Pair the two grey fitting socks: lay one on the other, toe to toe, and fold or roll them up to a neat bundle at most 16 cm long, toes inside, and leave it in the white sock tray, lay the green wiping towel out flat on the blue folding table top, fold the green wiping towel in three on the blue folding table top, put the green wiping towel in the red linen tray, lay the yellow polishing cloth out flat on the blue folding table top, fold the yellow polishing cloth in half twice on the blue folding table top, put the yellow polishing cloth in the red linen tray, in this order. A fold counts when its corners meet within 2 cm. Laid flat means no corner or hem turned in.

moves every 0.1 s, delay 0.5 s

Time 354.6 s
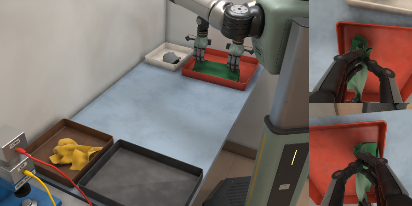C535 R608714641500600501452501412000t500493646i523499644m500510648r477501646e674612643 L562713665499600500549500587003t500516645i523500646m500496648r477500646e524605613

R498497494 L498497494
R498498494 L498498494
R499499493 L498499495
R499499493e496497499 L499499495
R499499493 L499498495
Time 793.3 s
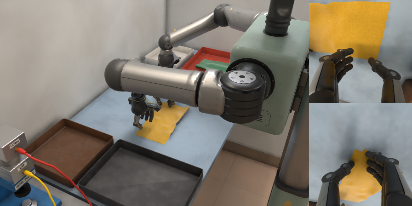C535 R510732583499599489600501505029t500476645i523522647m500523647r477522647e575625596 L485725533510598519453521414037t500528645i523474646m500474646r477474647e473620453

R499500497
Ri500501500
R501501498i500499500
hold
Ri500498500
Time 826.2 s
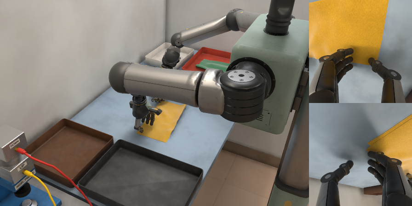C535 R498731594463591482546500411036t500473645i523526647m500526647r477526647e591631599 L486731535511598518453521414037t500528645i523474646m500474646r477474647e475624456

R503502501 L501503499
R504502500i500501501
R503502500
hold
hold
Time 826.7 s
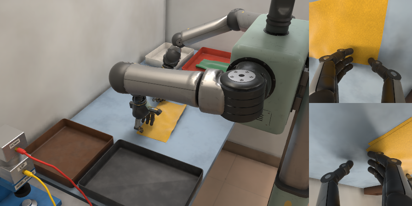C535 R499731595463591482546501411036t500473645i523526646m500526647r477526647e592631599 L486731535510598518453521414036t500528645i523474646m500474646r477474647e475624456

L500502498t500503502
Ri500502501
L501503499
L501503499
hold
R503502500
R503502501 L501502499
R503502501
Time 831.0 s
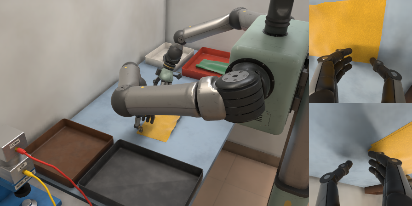C535 R501727598464591482545501411045t500468645i523530647m500531647r477530647e595629600 L486727535511598517451520415049t500536646i523469646m500469646r477469647e476640451

R504493484502503496500 L497494495499518503500
R505493484502503496500 L496494494498518503500e501484509
R505493483502503496500 L496495494498517503500
R504494482502503496500 L495495496499517503500
R504495481502503495500 L495495495499517503500e503496506
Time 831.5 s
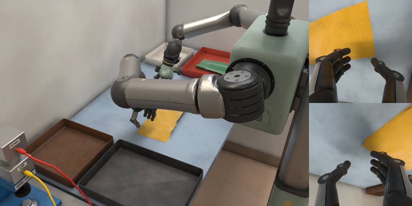C535 R502721594469594487540500409049t500466645i523533647m500533647r477533647e594626601 L485723534510599512427515433050t500535645i523467646m500467646r477467647e476633455

R504496481502503495500 L495496494498517503500
R505496480502502496500 L495496493498517503500
R505497481501502496500 L496497493498517503500
R504496481501503496500 L496496494499517503500
R503497481502503496500 L496497495499517503500
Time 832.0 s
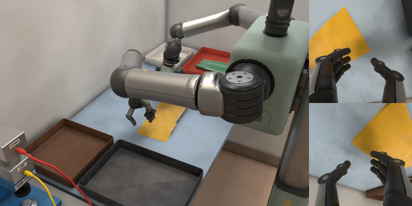C535 R505718585476597492535501406049t500466645i523533647m500533647r477533647e591625600 L482720531507600506408509461050t500535645i523467646m500467646r477467647e476627457

R503499481502503496500 L496498495499517503500
R503499481501504496500 L496498495499517502500
R504499480501504497500 L495498494499518501500
R504499479501504498500 L495498494500518501500
R504499479500504499500 L495499494500517501500
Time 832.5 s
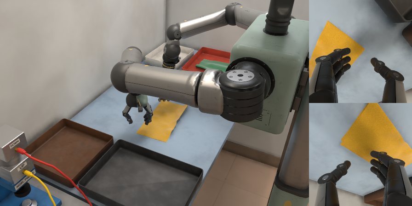C535 R507717575483598495530501405049t500466645i523533647m500533647r477533647e585625599 L479719528503600501400503492050t500535645i523467646m500467646r477467647e476623459

R504499479500504498500e488495497 L494499494500517500500
R505499478500504498500e484490496 L494498494500518500500
R505498478500504498500 L494498492500518500500
R505498477500504498500e486494495 L494498492501517500500
R506499478501505498500e484492494 L494498493501517500500
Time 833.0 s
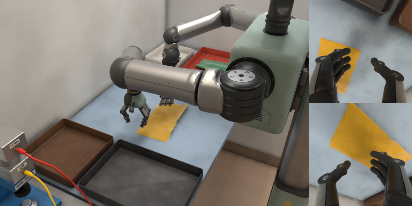C535 R509717565488599498523501403049t500466645i523533647m500533647r477533647e580626597 L476718526500600499403500525050t500535645i523467646m500467646r477467647e476620458

R505500478501505499500 L494499493500517500500
R504500478500504499500e485494493 L494499493500518500500
R504500478500504498500e481491491 L494499493500518500500
R503500478500504498500 L494498493500517500500
R503501478500504498500e483500490 L494499493500517500500
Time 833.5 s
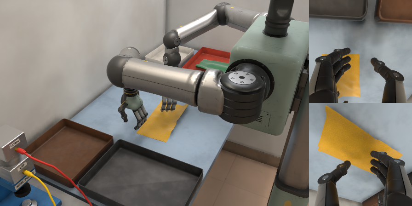C535 R511717554491600499515501401049t500466645i523533647m500533647r477533647e572621595 L472718523500600500417500556050t500535645i523467646m500467646r477467647e474618455

R503499478500504498500e482496489 L494498494500517500500
R503500478500504498500e480491488 L495499494500518500500
R501500479500504499500 L496500494501518500500e500494499
R499499480500504499500 L497499495501517500500
R498499480500505498500 L497499496500517500500
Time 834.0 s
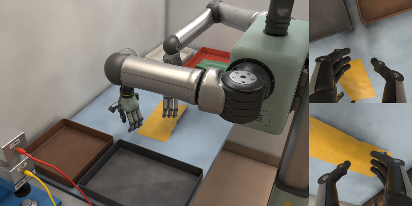C535 R513717543494600500507501400049t500466645i523533647m500533647r477533647e563619590 L468717520500600500440500580050t500535645i523467646m500467646r477467647e473614454

R499501480500505498500e482500486 L498501496500518500500
R496499482500504499500e481493484 L498498497500517501500
R494499482501504498500 L499498497500517500500
R490498480500505499500 L500498499500517500500
R482501476500506499500 L505501498500516500500
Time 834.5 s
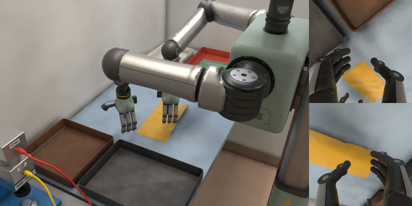C535 R513717531497600501499501400049t500466645i523533647m500533647r477533647e553617584 L465717518500600500470500595050t500535645i523467646m500467646r477467647e472611453

R474500474500506500500 L507499498501514500500
R476500478500505500500 L507499498501511500500
R482499485500504500500 L506498498500507500500
R491499493 L505498499
L503499500500501500500
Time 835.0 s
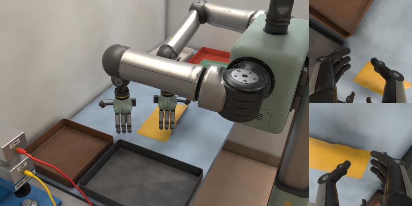C535 R509717521500600501490501401049t500466645i523533647m500533647r477533647e543616574 L464717517500600500502500600050t500535645i523467646m500467646r477467647e473608453

R501499500500500501500
R501499500
hold
hold
R501500500
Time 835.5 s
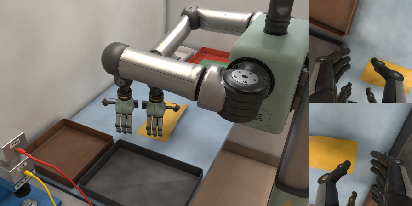C535 R499718513501600501483501401049t500466645i523533647m500533647r477533647e537617567 L466717517500600500517500599050t500535645i523467646m500467646r477467647e472607453

R502500501
hold
R501499500
hold
hold
hold
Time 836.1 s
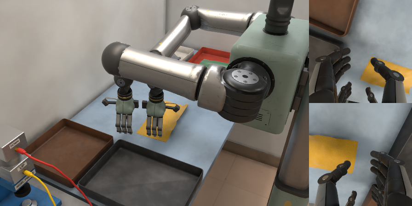C535 R499718513501600501483501401049t500466645i523533647m500533647r477533647e537617567 L466717517500600501517499599050t500535645i523467646m500467646r477467647e472607453

Le499512498
Re499498499 Le497518495
Le497519495
L501499499
hold
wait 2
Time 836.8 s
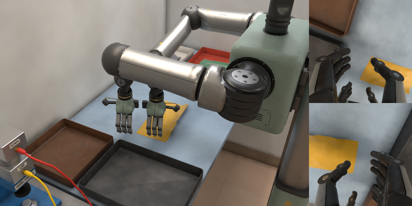C535 R499718514501600501483501401049t500466645i523533647m500533647r477533647e537617567 L466717517500600501517499599050t500535645i523467646m500467646r477467647e471611451

B500500498
B500498488
B501496472
B501494456
B501492443
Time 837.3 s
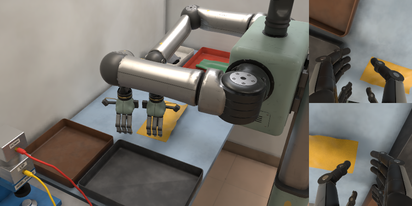C535 R499718513501600501483501401049t500466645i523533647m500533647r477533647e537617567 L466717517500600501517499599050t500535645i523467646m500467646r477467647e471613450

B501490436
B501490436
B501491441
B501493451
B501495465
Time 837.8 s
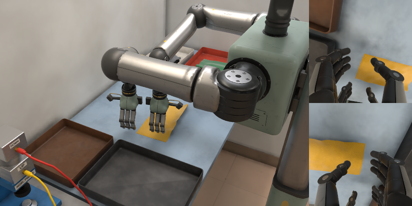C535 R506718524501600501473502404049t500466645i523533647m500533647r477533647e552617576 L474717531500600501527499596050t500535645i523467646m500467646r477467647e472613468

B500498482
hold
hold
hold
hold
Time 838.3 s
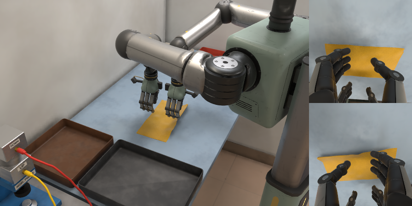C535 R525718546501600501453501412049t500466645i523533647m500533647r477533647e579617586 L495717560500600500547500588050t500535645i523467646m500467646r477467647e479613496

hold
R502500503t500498500i500502500m500502500r500502500
R502500505500499500500t500494500i500505500m500505500r500505500
R503502508t500491500i500509500m500508500r500509500
R504504511500498500500t500489500i500511500m500511500r500511500
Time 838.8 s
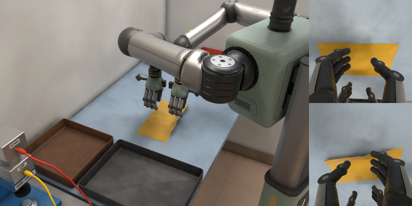C535 R526718547501600501452501412049t500466645i523533647m500533647r477533647e580617586 L497717561500600501548499588050t500535645i523467646m500467646r477467647e479613497

R504505512500498500500t500488500i500512500m500512500r500512500
R504505512500498501500t500487500i500512500m500512500r500512500
R503505511500498501500t500487500i500512500m500512500r500512500
R503506511500498500500t500488499i500511499m500511499r500511499
R503507511
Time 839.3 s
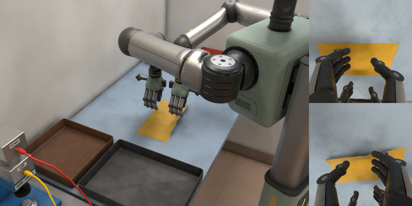C535 R527719550501600501453501412060t500460645i523538647m500538647r477538647e582617587 L497717561500600500548499588050t500535645i523467646m500467646r477467647e479613497

R502507511500499500500i500504500
R502508510
R502509509r500501500
R502507507t500499500
R501504504
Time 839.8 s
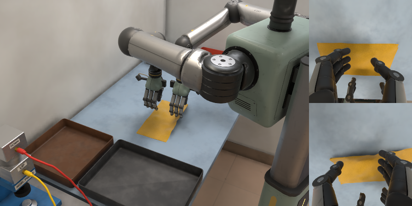C535 R529723558501600501456501410096t500443645i523556646m500556647r477556647e586619589 L497717561500600500548499588050t500535645i523467646m500467646r477467647e479613497

R501502502
R501500500
hold
hold
hold
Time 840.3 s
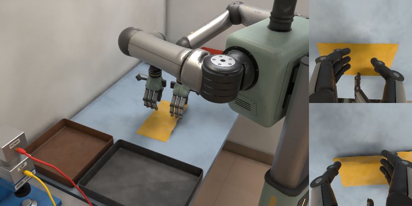C535 R530727562501600500457501410099t500441645i523558647m500558646r477558646e588621590 L497717561500600500548499588050t500535645i523467646m500467646r477467647e479613497

R500500498
R500501498
R501502498
R501503498
R501504498
R501504499
R502504499
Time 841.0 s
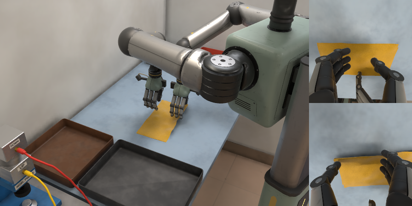C535 R529727562501600501457501410100t500440645i523558647m500558646r477558646e588621590 L497717561500600500548499588050t500535645i523467646m500467646r477467647e479613497

R502503498
R503503498
R503502498
R504502498
R504501497
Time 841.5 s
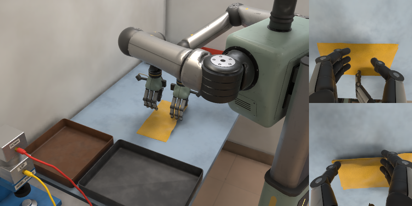C535 R530729562501600501457501410100t500440645i523558647m500558646r477558646e588623590 L497717561500600500548499588050t500535645i523467646m500467646r477467647e479613497

R504501498
R503500498
R502500499
hold
hold
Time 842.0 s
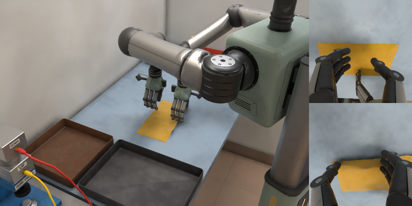C535 R531731561500600501457501410100t500440645i523558647m500558646r477558646e588624590 L497717561500600500548499588050t500535645i523467646m500467646r477467647e479613497

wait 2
R501500499
R501501499
R500502499
R500502499
R501502499
R501501499
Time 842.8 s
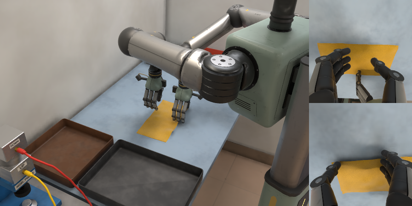C535 R532732561501600501457501410100t500440645i523558647m500558646r477558646e589624590 L497717561500600500548499588050t500535645i523467646m500467646r477467647e479613497

hold
hold
R500500499
R500501499
R501502499
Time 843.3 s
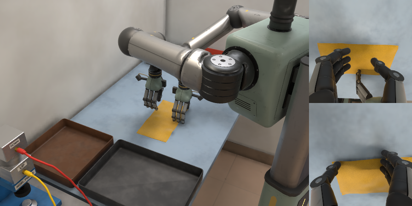C535 R532733561501600501457501410100t500440645i523558647m500558646r477558646e589625590 L497717561500600500548499588050t500535645i523467646m500467646r477467647e479613497

hold
hold
hold
Rt500500501r500499501
Rm500500501
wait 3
R500499499500500500500
R501498499
R501496499
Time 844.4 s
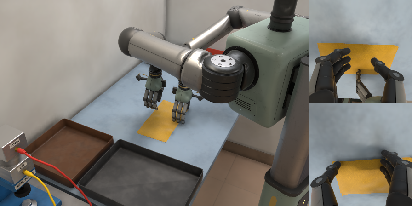C535 R532733561500600500457500410100t500440645i523558647m500558647r477558647e589625590 L497717561500600500548499588050t500535645i523467646m500467646r477467647e479613497

R501494499
R500492499
R501492499
R501493499
hold
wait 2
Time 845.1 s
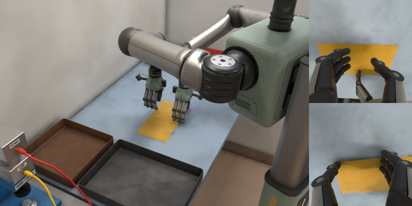C535 R532731561500600501457500410100t500440645i523558647m500558647r477558647e589624590 L497717561500600500548499588050t500535645i523467646m500467646r477467647e479613497

R499497496t500503500i500497500m500498500r500498500 L501501498
R496495492501501501500t500507500i500494500m500495500r500495500 L501503497
R493492488501501502500t500510500i500491500m500491500r500491500 L501504497500499500500
R491491485501501503500t500510500i500489500m500490500r500489500 L500505497499498500500
R489492484502500503500t500508500i500488500m500489500r500489500 L500506497
R489493484501500503500i500488500m500489500r500489500 L501507496500499500500
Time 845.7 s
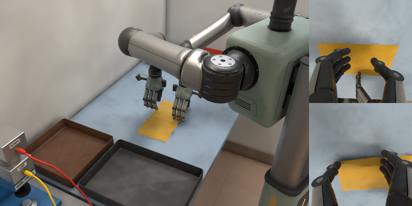C535 R532729561500600500457500410100t500440645i523558647m500558647r477558647e589623590 L497717561500600500548499588050t500535645i523467646m500467646r477467647e479613497

R489494484501501502500t500505500i500489500m500489500r500489500 L501507496500499501500
R490496485t500506500i500495500m500489500r500490500 L501506496500499501500
R492497487500500501500t500508500i500495500m500495500r500495500 L501505497500499500500
R494498491t500509500i500495500m500495500r500496500 L500504497
R497499495t500509500 L500501498499499500500
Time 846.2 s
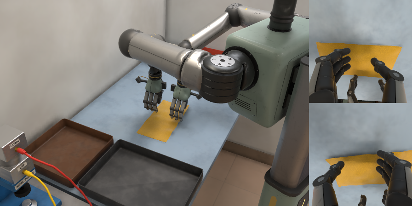C535 R527726554496600503456501410077t500451645i523545647m500546647r477545647e585622588 L497721560500600499547500588050t500535645i523467646m500467646r477467647e479615497

R500499498t500501499i500498499m500497499r500497499
Rt500505499i500496499m500496499r500496499 L501499500
Rt500502500i500499500m500499500r500499500
Rt500503500m500499500r500499500
Rt500502500i500501500m500501500r500501500
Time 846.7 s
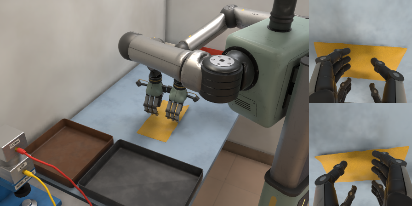C535 R522724548494600503455500411058t500459646i523535647m500535647r477535647e580623585 L497724559500600499545501589050t500535645i523467646m500467646r477467647e480617497

Ri500501500m500501500r500501500
hold
hold
hold
hold
L501499500
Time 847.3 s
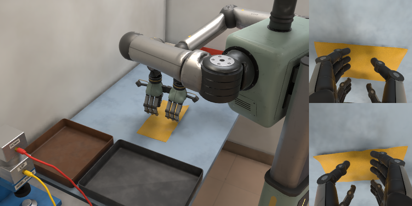C535 R522724548494600503455500411050t500465645i523533646m500533647r477533647e580623585 L497724559500600498545501590050t500535645i523467646m500467646r477467647e480617497

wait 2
L501499499
hold
R500500499 L501500499
R500502499 L501502499
R501504499 L501504499
R501507499 L501506499
R500508499 L501508499501500500500
R500509500 L501508498
R500508500e498503498 L502508498
R500508500 L502508499
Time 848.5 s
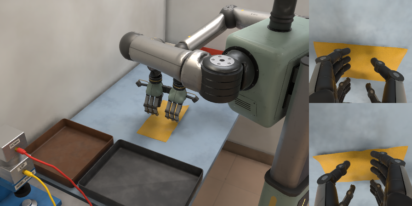C535 R522725548494600503455500411050t500465645i523533646m500533647r477533647e580623585 L497724559500600498545501590050t500535645i523467646m500467646r477467647e480618498

R500507500500499500500 L501507499500501501500
R501505499 L500504499
L501502498
R501500499 L501501498
hold
